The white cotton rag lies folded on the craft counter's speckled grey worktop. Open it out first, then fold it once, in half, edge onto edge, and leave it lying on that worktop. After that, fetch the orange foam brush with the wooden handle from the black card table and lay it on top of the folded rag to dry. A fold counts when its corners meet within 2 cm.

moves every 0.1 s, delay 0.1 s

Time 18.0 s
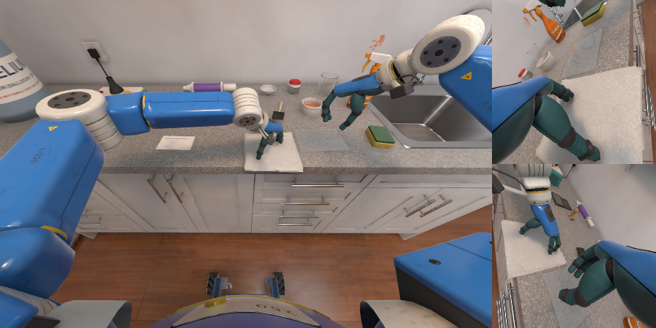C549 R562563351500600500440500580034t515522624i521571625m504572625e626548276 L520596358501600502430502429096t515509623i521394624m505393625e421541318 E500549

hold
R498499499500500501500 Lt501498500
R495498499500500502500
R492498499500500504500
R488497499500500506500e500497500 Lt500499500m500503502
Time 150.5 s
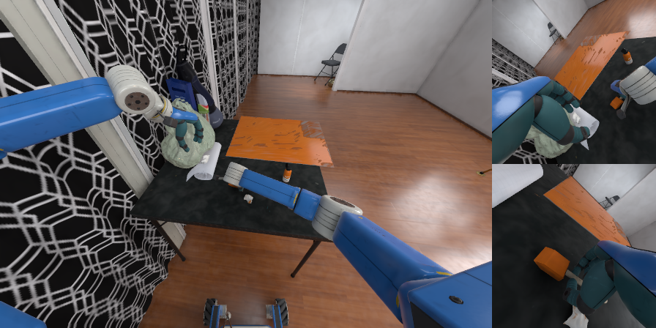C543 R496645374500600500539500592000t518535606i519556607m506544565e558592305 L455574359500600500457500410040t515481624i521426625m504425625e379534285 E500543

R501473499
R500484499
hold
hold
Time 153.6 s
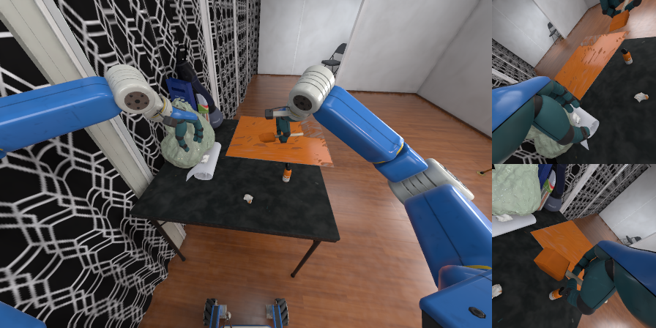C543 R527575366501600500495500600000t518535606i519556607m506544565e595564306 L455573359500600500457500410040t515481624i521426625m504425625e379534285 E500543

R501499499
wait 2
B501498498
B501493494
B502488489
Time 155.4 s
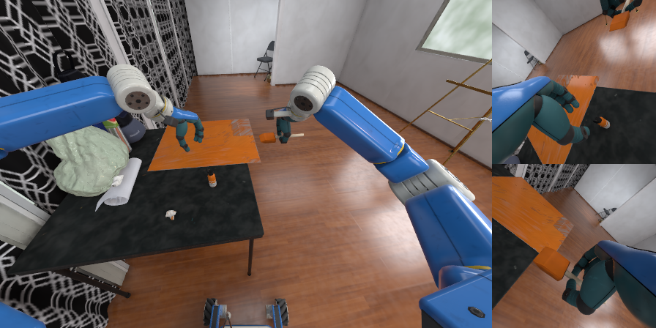C543 R528575366501600500495500600000t518534607i519555607m506544564e591564307 L456573358500600500457500410040t515481624i521426625m504425625e375533282 E500543

B510433438
B511431436
B511428433
B511427432
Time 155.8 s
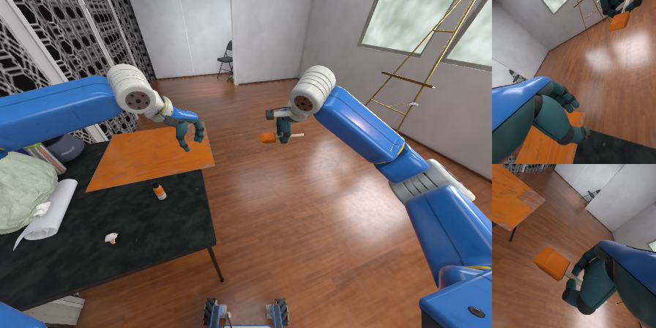C543 R528575365500600500495500600000t518534607i519555607m506544564e596564305 L456573358500600500457500410040t515481624i521426625m504425625e380533285 E500543

B511424430
B512424429
B512423429
Rt501504499i500498499 B512423429
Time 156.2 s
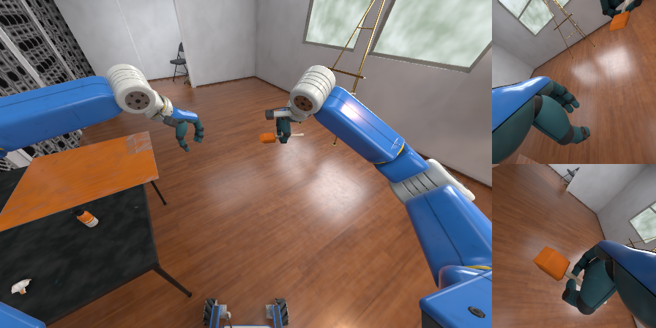C543 R528575365500600500495500600000t518534607i519555607m506544564e589564306 L455573358500600500457500410040t515481624i521426625m504425625e374533281 E500543

B511423428
B511423428
B511423429
B512424430
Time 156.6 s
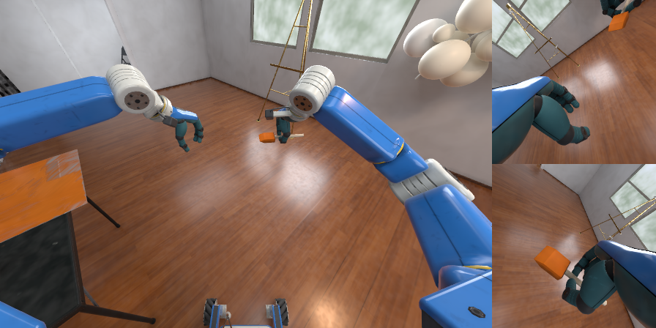C543 R528575365501600500495500600000t518535607i519555607m506544564e595564305 L455573358500600500457500410040t515481624i521426625m504425625e379533285 E500543

B512425431
B511426431
B511429434
B511430435
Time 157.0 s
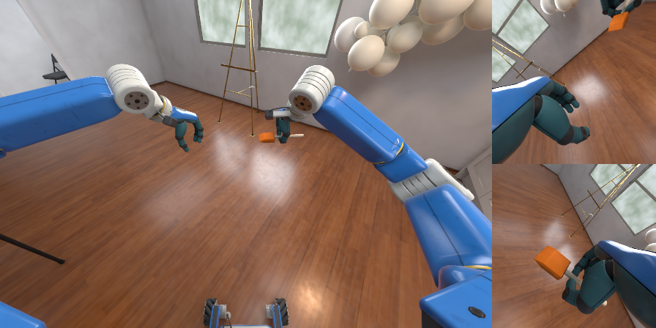C543 R527575365500600500495500600000t518535607i519555607m506544564e589564307 L455573358500600500457500410040t515481624i521426625m504425625e374533281 E500543

B511432437
B510436440
B510440444
B509443447
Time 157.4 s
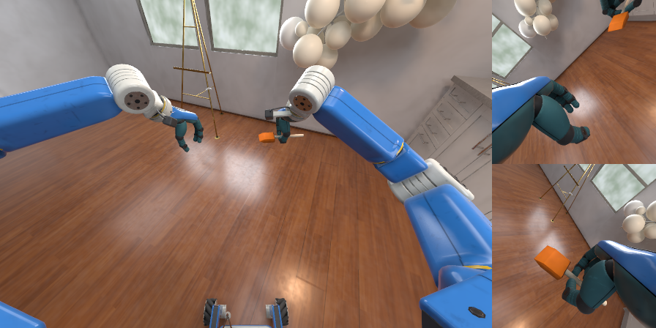C543 R527575365500600500495500600000t518535607i519555607m506544564e589564306 L455573358500600500457500410040t515481624i521426625m504425625e374533282 E500543

B509446450
B509450453
B508454457
B507458461
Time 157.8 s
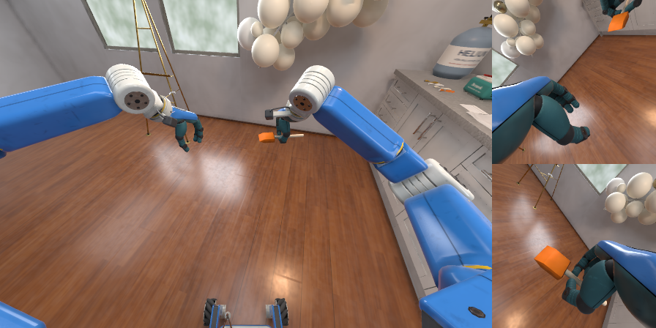C543 R527575365500600500495500600000t518535607i519555607m506544564e590564306 L455573358500600500457500410040t515481624i521426625m504425625e375533283 E500543

B507462465
B507467470
Rt500504498 B505473474
B504477478
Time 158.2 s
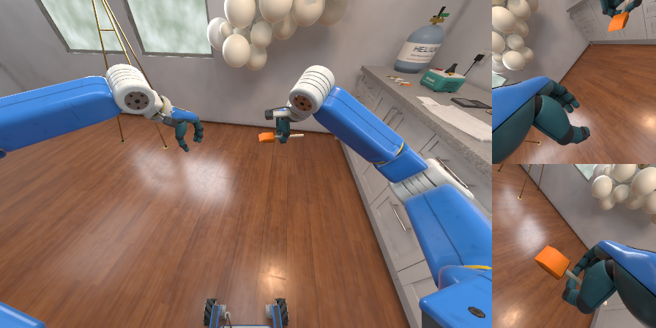C543 R527575366500600500495500600000t518535607i519555607m506544564e594564305 L455573358500600500457500410040t515481624i521426625m504425625e378533285 E500543

B503483483
B503487488
B502492493
hold
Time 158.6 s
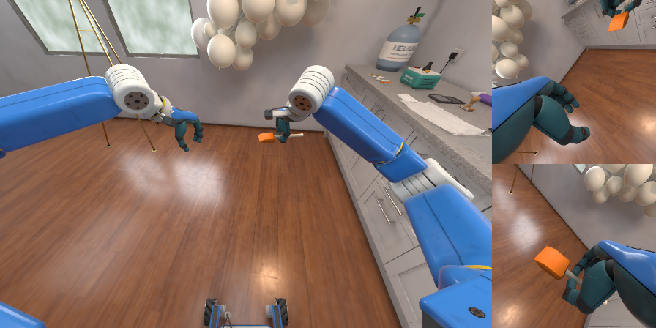C543 R527575366500600500495500600000t518535607i519555607m506544564e593564306 L455573359500600500457500410040t515481624i521426625m504425625e378534285 E500543

B502501498
B505503496
B508505494
B511507492
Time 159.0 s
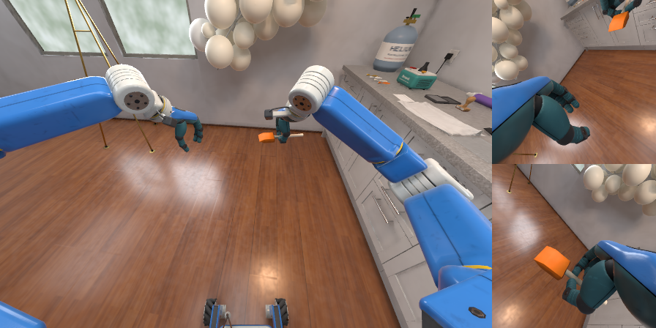C543 R527575366500600500495500600000t518535607i519555607m506544564e595564306 L455573359500600500457500410040t515481624i521426625m504425625e379534286 E500543

B515509489
B518511486
B521512484
B524513481
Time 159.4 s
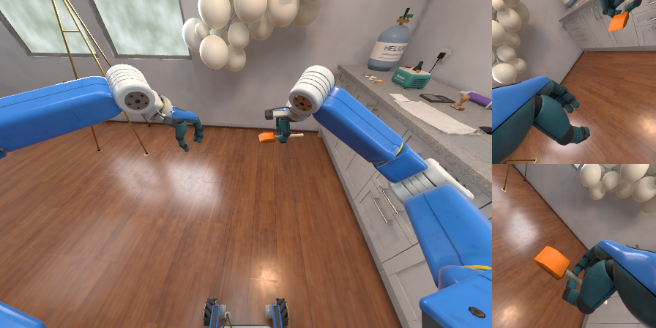C543 R527575366500600500495500600000t518535607i519555607m506544564e594564306 L455573359500600500457500410040t515481624i521426625m504425625e379534285 E500543

B528515479
B530517477
B534519474
B536520472
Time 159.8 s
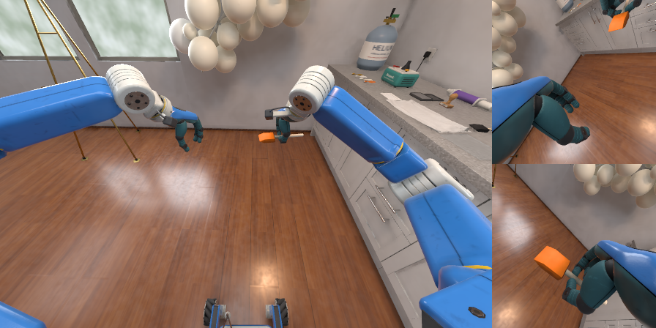C543 R527575366500600500495500600000t518535607i519555607m506544564e594564306 L455573359500600500457500410040t515481624i521426625m504425625e379534286 E500543

B539521470
B542523467
R500499500 B544524466
B547526464
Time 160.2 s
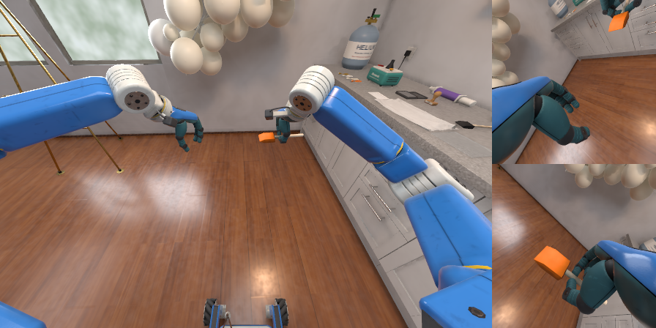C543 R527575366500600500495500600000t518535607i519555607m506544564e595564306 L455573359500600500457500410040t515481624i521426625m504425625e379534285 E500543

B550527462
B553528460
B555529458
B556530457
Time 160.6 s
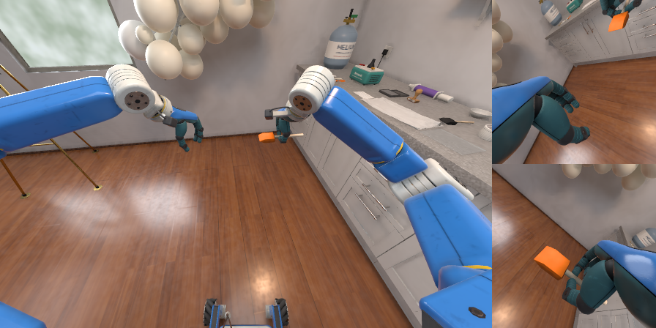C543 R527575366501600500495500600000t518535607i519555607m506544564e595564304 L455573359500600500457500410040t515481624i521426625m504425625e380534281 E500543

B558531456
B561532454
B561532453
B563533451
